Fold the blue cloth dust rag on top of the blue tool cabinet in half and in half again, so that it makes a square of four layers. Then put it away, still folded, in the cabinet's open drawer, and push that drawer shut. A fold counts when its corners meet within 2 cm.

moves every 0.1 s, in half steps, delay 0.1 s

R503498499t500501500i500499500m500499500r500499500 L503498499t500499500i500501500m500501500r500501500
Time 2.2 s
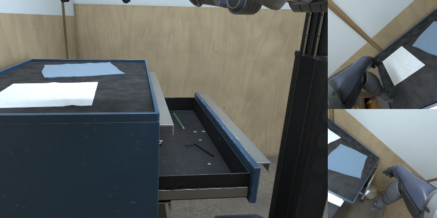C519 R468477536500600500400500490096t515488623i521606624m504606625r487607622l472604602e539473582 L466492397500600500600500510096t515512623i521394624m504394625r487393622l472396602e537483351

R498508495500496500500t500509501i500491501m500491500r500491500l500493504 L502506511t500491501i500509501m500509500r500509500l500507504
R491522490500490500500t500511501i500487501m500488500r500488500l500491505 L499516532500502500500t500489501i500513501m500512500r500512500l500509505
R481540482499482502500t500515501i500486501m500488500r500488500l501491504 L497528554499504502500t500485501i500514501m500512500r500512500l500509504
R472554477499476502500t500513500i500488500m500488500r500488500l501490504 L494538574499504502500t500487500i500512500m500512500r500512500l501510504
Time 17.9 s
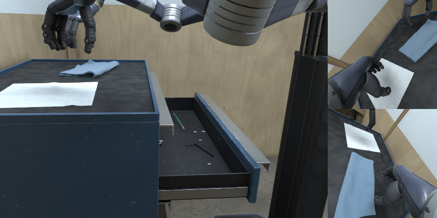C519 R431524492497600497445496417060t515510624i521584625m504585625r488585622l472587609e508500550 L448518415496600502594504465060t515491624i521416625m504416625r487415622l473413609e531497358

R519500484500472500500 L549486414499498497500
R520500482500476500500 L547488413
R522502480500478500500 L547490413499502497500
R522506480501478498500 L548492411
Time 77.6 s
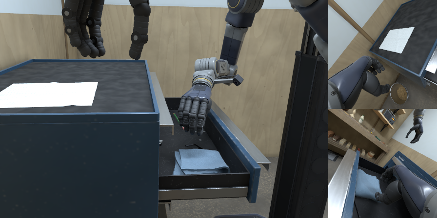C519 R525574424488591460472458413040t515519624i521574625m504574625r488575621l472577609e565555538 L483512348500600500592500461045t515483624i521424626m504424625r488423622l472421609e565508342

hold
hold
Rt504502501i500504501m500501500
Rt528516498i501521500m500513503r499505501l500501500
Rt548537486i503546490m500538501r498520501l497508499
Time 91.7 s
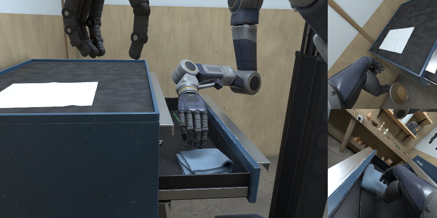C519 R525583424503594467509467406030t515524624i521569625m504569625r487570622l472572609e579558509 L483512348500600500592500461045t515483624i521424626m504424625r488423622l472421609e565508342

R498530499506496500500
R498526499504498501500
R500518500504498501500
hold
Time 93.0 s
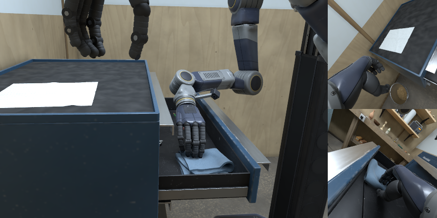C519 R524590423504594466512466407019t515530624i521564626m504564625r487564622l472565609e579558506 L483512348500600500592500461045t515483624i521424626m504424625r488423622l472421609e565508342

R499504504485500499500t500504500i500494500m500495500r500495500l500495500
R500504504487500500500t500504500i500494500m500495500r500495500l500495500
R500502504490500498500t500504500i500493499m500495500r500494500l500495500
R499502504490500498500t500504500i500492499m500494499r500494500l501494500
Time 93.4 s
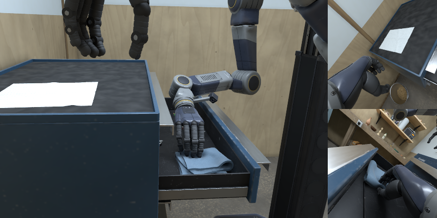C519 R524590423506590456511456411010t515534625i521559626m504559626r487557622l472558609e579558510 L483512348500600500592500461045t515483624i521424626m504424625r488423622l472421609e565508342

R499504504492500499500t500505500i500492499m500493499r500494500l501494500
Rt500504500i500492499m500493499r500494499l500494500
R501504503498502499500t500501499i499496498m500493499r500493499l500495500
Rt500506498i499493498m500497498
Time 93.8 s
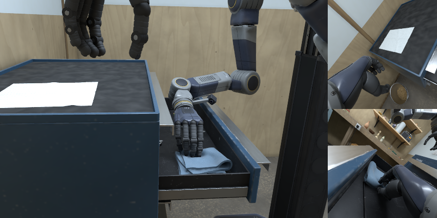C519 R524590423506588452511452413007t515535625i522557627m504556627r487552622l472552609e579558511 L483512348500600500592500461045t515483624i521424626m504424625r488423622l472421609e565508342

R501504503500500500500t501514496i499490497m501495497
Rt502520494i499486496m501494497l500499500
Rt502522493i499485495m501493497
R502502501502500501500
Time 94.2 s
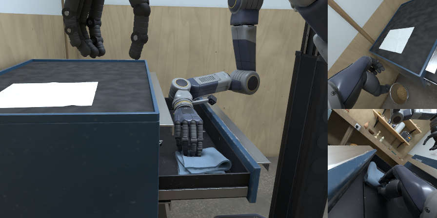C519 R524590423506587452511452413005t515536625i522556627m504556626r487549622l472549609e578558512 L483512348500600500592500461045t515483624i521424626m504424625r488423622l472421609e565508342

R502488494506500500500e501500485
R504472484510500502500
R504454472515500501500
R505440463518500502500
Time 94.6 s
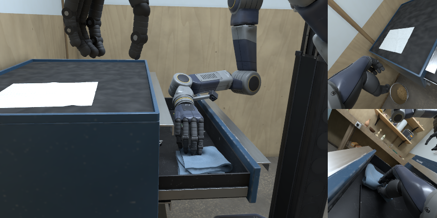C519 R524586421505590457511457411004t515536625i523555627m504556626r487548622l472549609e579558508 L483512348500600500592500461045t515483624i521424626m504424625r488423622l472421609e565508342

R505440459524500505500m500492497
R503446456526500503500
R502452454531502503500e500458396
R503458452535502504500t502522492e505444389
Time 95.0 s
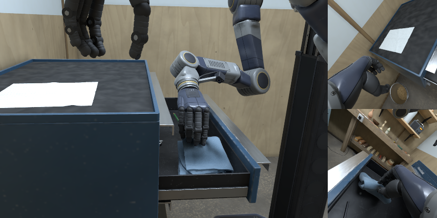C519 R524575412503596474512474404004t515536625i522555627m504555626r487548621l472549610e580554489 L483512348500600500592500461045t515483624i521424626m504424625r488423622l472421609e565508342

R507462447537502505500e507432389
R507466447537500505500i498487495e503426401
R507466447537500505500e492430418
R504468448537502505500e484430428
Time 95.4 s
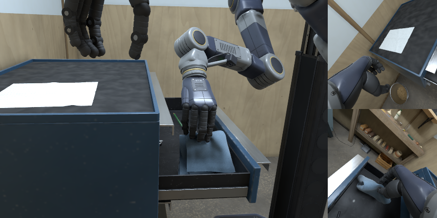C519 R525567401501600501511501401004t515535625i522554627m503554626r487548621l472549610e581540466 L483512348500600500592500461045t515483624i521424626m504424625r488423622l472421609e565508342

R503470452534502506500e485430437
R505472457528500504500e480436450
R506478466522500504500
R504486478516500504500
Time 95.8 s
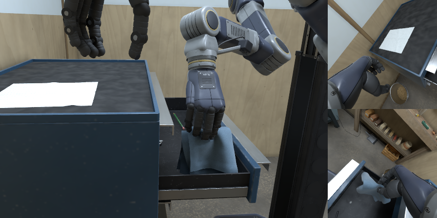C519 R526561391498597525510525404003t515535625i522554626m504554626r487548621l472549610e577525453 L483512348500600500592500461045t515483624i521424626m504424625r488423622l472421609e565508342

R502492490
R501496498502500501500
hold
hold
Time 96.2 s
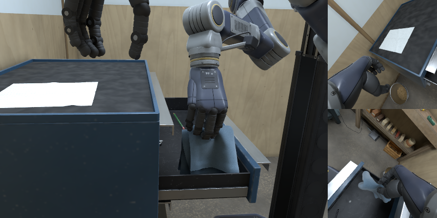C519 R526560389497595530510530405003t515535625i522554626m504554626r487548621l472549610e575521450 L483512348500600500592500461045t515483624i521424626m504424625r488423622l472421609e565508342

hold
hold
hold
hold
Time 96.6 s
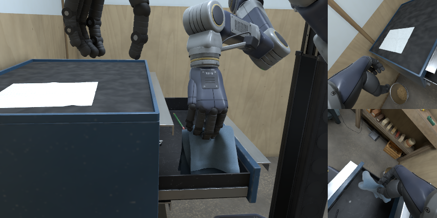C519 R526560389497595530510530405003t515535625i522554626m504554626r487548621l472549609e575521450 L483512348500600500592500461045t515483624i521424626m504424625r488423622l472421609e565508342

hold
hold
hold
hold
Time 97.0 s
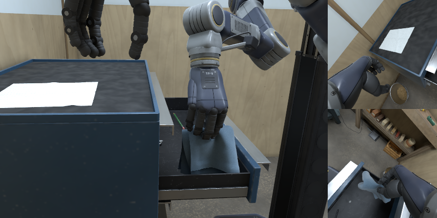C519 R526560389497595530510530405003t515535625i522554626m504554626r487548621l472549610e575521450 L483512348500600500592500461045t515483624i521424626m504424625r488423622l472421609e565508342

hold
hold
hold
hold
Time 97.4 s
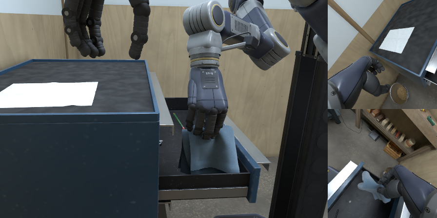C519 R526560389497595530510530405003t515535625i522554626m504554626r487548621l472549610e575521450 L483512348500600500592500461045t515483624i521424626m504424625r488423622l472421609e565508342

hold
hold
hold
hold
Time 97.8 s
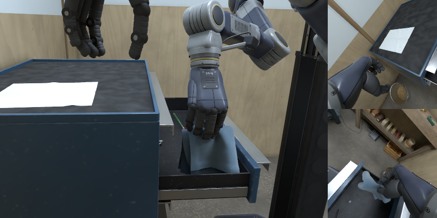C519 R526560389497595530510530405003t515535625i522554626m504554626r487548621l472549610e575521450 L483512348500600500592500461045t515483624i521424626m504424625r488423622l472421609e565508342

hold
hold
hold
hold
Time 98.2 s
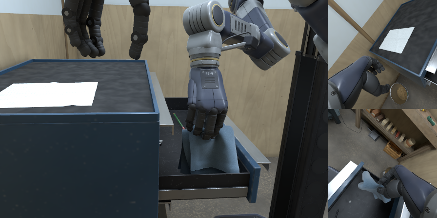C519 R526560389497595530510530405003t515535625i522554626m504554626r487548621l472549610e575521450 L483512348500600500592500461045t515483624i521424626m504424625r488423622l472421609e565508342

hold
R501506513
R500514523
R499520532
R499524538
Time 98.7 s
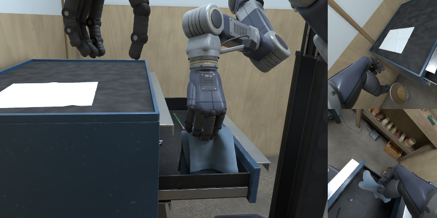C519 R525562392497595530510530405003t515535625i522554626m504554626r487548621l472549610e576523451 L483512348500600500592500461045t515483624i521424626m504424625r488423622l472421609e565508342

R499528542498502499500
R499526544
R496524545
R499524544498500499500
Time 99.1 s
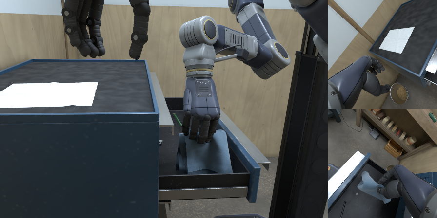C519 R525568401497596529509529405003t515535625i522554626m504554626r487548621l472549610e578529456 L483512348500600500592500461045t515483624i521424626m504424625r488423622l472421609e565508342

R499524544497500501500
R499526544494500500500
R499528542482500498500e509538540
R497528542472500496500
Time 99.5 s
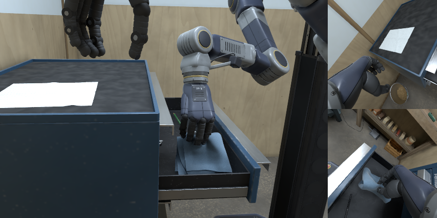C519 R524573410498597524509524403003t515535625i523554626m504554626r487548621l472549610e581535461 L483512348500600500592500461045t515483624i521424626m504424625r488423622l472421609e565508342

R498528540465500496500
R499530536463500497500
R500526528465500498500
R501518522465500498500
